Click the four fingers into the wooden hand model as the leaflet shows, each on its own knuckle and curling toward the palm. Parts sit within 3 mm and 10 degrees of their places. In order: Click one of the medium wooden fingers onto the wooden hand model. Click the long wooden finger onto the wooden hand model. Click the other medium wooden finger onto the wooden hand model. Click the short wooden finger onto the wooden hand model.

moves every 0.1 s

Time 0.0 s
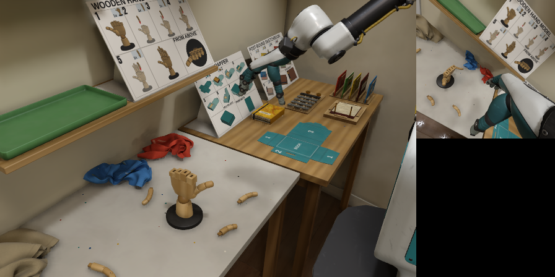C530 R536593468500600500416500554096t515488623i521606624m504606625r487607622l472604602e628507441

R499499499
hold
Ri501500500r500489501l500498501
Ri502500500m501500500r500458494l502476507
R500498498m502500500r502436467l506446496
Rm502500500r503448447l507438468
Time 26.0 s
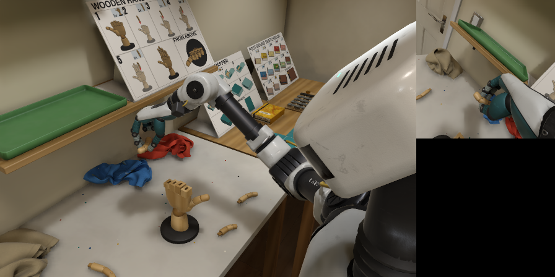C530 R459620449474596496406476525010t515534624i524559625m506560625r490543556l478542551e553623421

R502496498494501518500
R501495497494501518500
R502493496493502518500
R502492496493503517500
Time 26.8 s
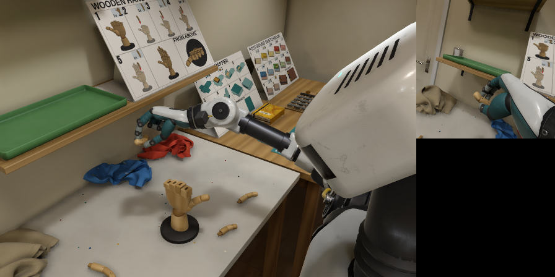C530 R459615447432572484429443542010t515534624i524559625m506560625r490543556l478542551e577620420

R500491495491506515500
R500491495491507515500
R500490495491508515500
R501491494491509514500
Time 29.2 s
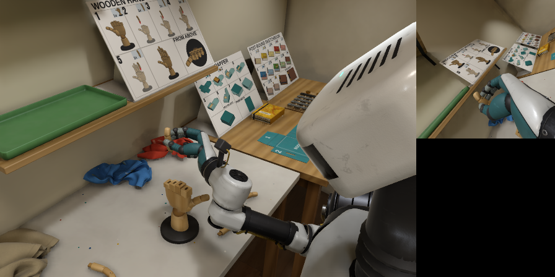C530 R477612442405500533532484593010t515534624i524559625m506560625r490543556l478542551e581655389

R513507496487511507500
R513507495487511507500t502516494
R513508493487511507500
R512508492487511507500
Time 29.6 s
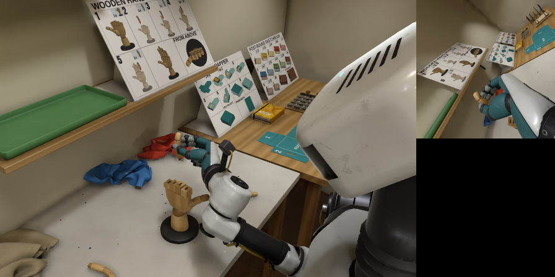C530 R483616441413498549548507587010t515534624i524559625m506560625r490543556l478542551e572664378

R511507491487511506500
R510507490486511506500
R508506490488508505500t503517494i498491497
R505506492491506504500
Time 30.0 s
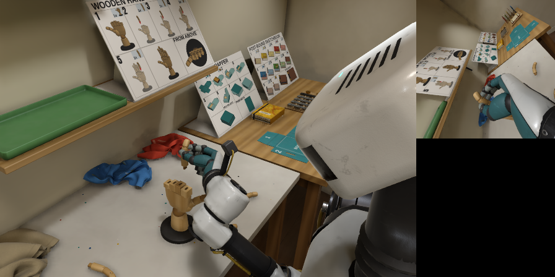C530 R487619438420501560558526577010t515534624i524559625m506560625r490543556l478542551e561669365

R503507495495504502500
R501509498
R500514499
R500518499
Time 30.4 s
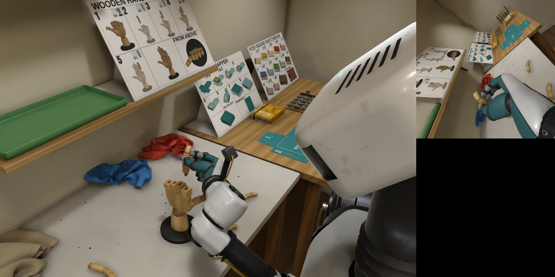C530 R488624438421502562559529575010t515534624i523559625m506560625r490543556l478542551e560670361

R500516499
R500512499
R499506499
hold
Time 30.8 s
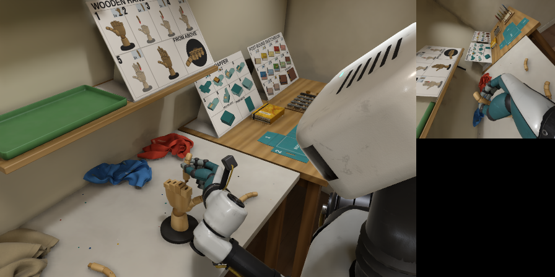C530 R488629438421502562559529575010t515534624i523559625m506560625r490543556l478542551e564670359

hold
R500498498
hold
R500500498
R499504497501501501500
